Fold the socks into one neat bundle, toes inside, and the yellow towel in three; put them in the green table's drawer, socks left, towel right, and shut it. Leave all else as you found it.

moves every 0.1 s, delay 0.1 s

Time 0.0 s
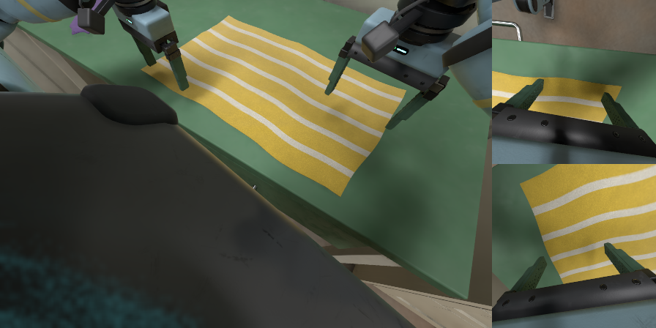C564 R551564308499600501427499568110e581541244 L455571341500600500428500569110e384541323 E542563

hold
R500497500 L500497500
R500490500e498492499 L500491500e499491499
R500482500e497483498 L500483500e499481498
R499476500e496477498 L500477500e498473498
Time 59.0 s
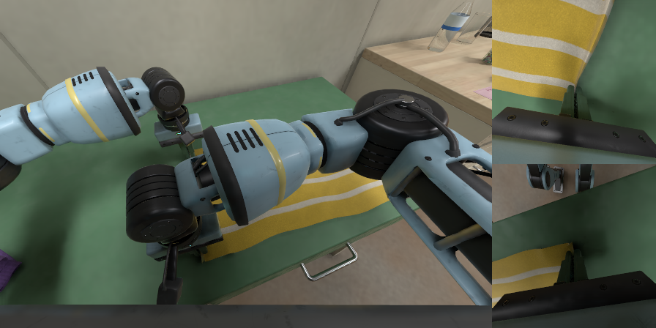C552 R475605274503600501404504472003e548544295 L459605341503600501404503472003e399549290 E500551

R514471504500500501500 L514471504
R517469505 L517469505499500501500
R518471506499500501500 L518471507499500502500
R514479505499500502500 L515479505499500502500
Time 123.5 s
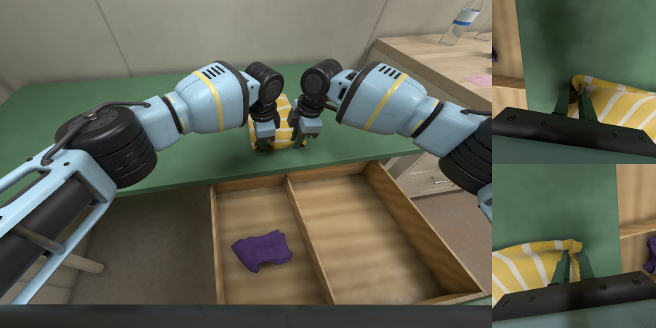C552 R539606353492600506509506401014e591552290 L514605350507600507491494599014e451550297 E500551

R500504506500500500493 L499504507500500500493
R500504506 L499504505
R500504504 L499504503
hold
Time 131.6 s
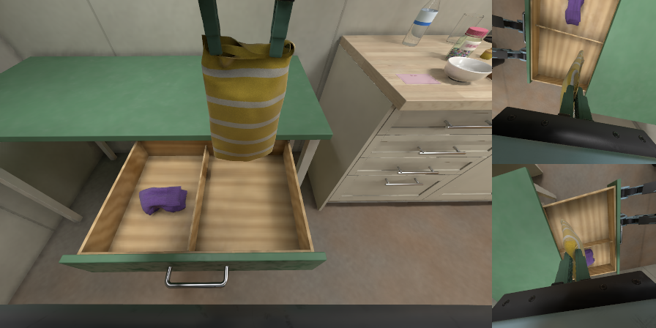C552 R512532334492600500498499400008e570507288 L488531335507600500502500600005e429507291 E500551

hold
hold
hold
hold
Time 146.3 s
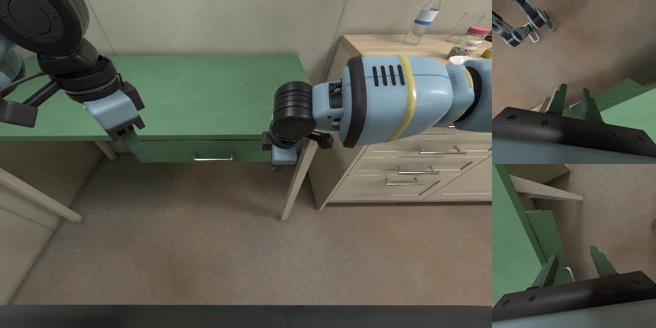C552 R520598332500594534499534406060e591528289 L449566308500600500431500572028e380524275 E500551

hold
hold
hold
hold
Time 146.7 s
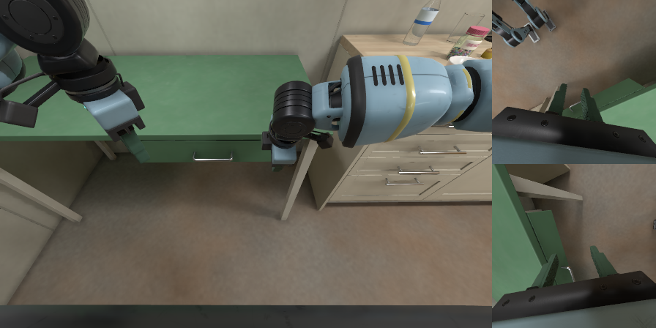C552 R520598333500594534499534406060e591528289 L449566308500600500431500572028e380524275 E500551

hold
hold
hold
hold
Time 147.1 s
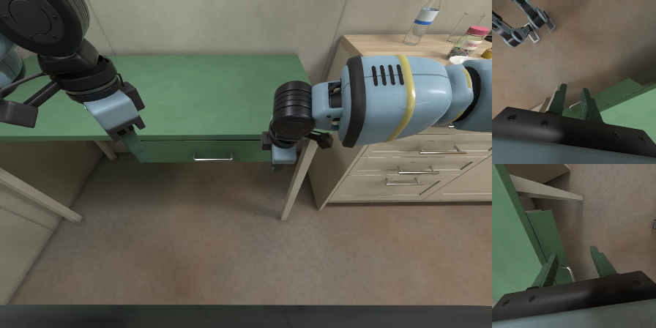C552 R520598333500594534499534406060e591528289 L449566308500600500431500572028e380524275 E500551

done
